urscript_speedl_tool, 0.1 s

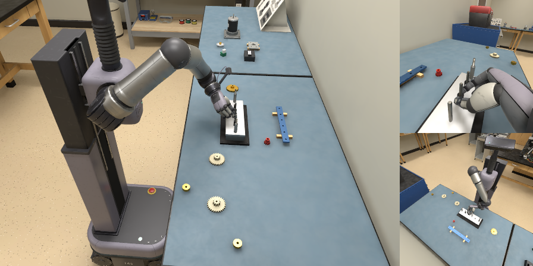R 137 708 906, 68 73 -8, -9 -3 -100, 2, tips 13 27 105, 14 48 106, 5 37 58, -8 35 51. Base. Camera 770, 0 66 75, 100 0 0

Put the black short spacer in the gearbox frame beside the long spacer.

speedl(in_tool([-0.013, 0.000, 0.027, 0.00, 0.00, 0.00]), a=5)
rq_move(255)
set_thumb([0.000, 0.000, 0.000])
set_index([0.000, 0.000, 0.000])
set_middle([0.000, 0.000, 0.000])
set_ring([0.000, 0.000, 0.000])
set_base([0.000, 0.000, 0.00])
